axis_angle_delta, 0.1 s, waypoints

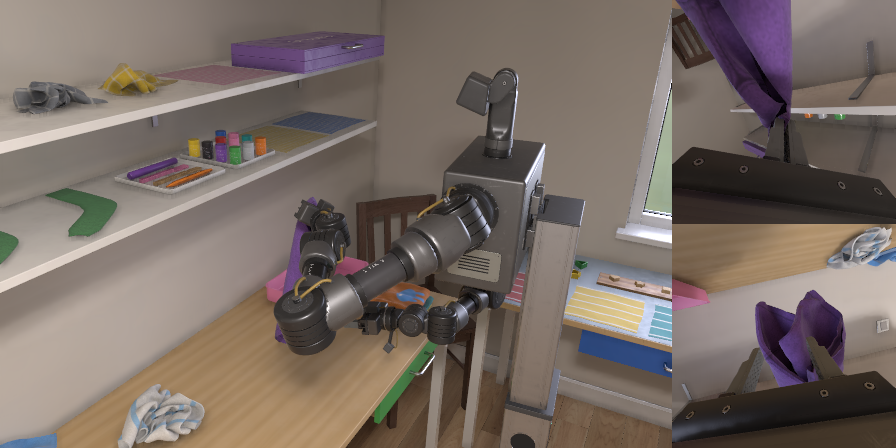R 418 37 238, 98 4 -18, -4 100 0, 60. L 497 100 577, 67 -74 -9, 67 55 50, 4. Base. Camera -166 1439 1152, 37 -85 -38, -91 -41 2

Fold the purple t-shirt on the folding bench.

right position: 0.1 -0.1 0.1; rotation: 0.22 0.10 0.97 0.4
left position: 0.0 0.0 0.0; rotation: 0.75 -0.14 0.65 0.3; gripper: 0.0
base: 0.0 0.0 0.0
